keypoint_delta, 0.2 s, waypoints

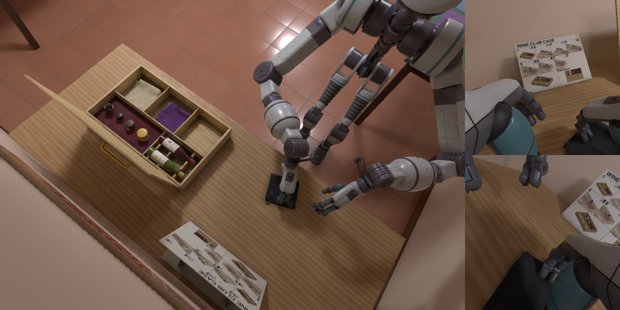R 352 1355 416, -1 100 -1, -25 -1 -97, 59, tips 22 19 153, 30 98 155, 7 98 155. L 482 1232 345, -43 89 13, 59 17 79, 69, tips 22 -13 153, 30 -103 155, 6 -103 155. Base. Camera 2197, 7 91 40, 100 -8 0

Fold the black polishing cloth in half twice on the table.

R503503500494500508510501496t500499500i501499499m500500500 L500500499t500500500i500500500m500500500 B500500500
